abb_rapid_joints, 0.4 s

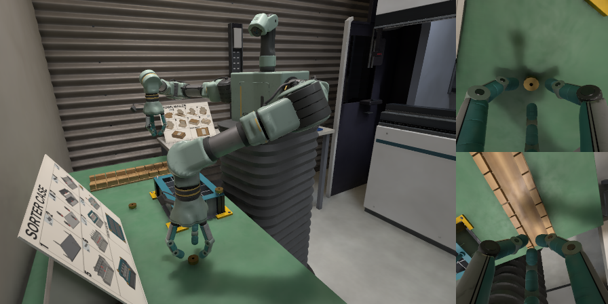R joints 76 79 -62 125 -131 130 -24, 351 -399 196, 0 -1 -100, -92 -40 0, 14, tips 0 -15 147, 13 7 147, -13 7 146. L joints 96 34 -119 83 -104 77 -107, 561 238 45, 0 0 -100, -67 -75 -1, 44, tips 0 30 146, 27 -15 147, -26 -15 147. Torso joints 404. Base. Camera 816 700 472, -60 -73 -32, -77 64 -3
T_ROB_R: MoveAbsJ [75.7,78.9,-61.8,125.1,-131.3,129.6,-24.1], vmax, fine, tool0;
T_ROB_R: g_MoveTo 13.8;
T_ROB_R: Set_thumb [0.0,-15.0,146.7];
T_ROB_R: Set_index [12.8,7.4,146.8];
T_ROB_R: Set_middle [-13.1,7.2,146.4];
T_ROB_L: MoveAbsJ [95.7,34.1,-118.9,83.0,-103.6,76.9,-107.4], vmax, fine, tool0;
T_ROB_L: g_MoveTo 44.3;
T_ROB_L: Set_thumb [0.0,30.2,146.1];
T_ROB_L: Set_index [26.5,-15.0,147.0];
T_ROB_L: Set_middle [-25.7,-15.1,146.7];
Set_torso [403.9];
Set_base [0.0,0.0,0.0];

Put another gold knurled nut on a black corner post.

T_ROB_R: g_MoveTo 13.7;
T_ROB_R: Set_thumb [0.0,-14.2,146.7];
T_ROB_R: Set_index [13.5,7.0,146.7];
T_ROB_R: Set_middle [-13.8,7.1,146.3];
T_ROB_L: MoveAbsJ [92.4,33.4,-118.5,80.8,-103.7,74.2,-109.8], vmax, fine, tool0;
T_ROB_L: g_MoveTo 43.9;
T_ROB_L: Set_thumb [0.0,30.3,146.1];
T_ROB_L: Set_index [26.4,-14.7,146.5];
T_ROB_L: Set_middle [-26.0,-15.2,146.8];
Set_base [0.1,0.0,0.0];
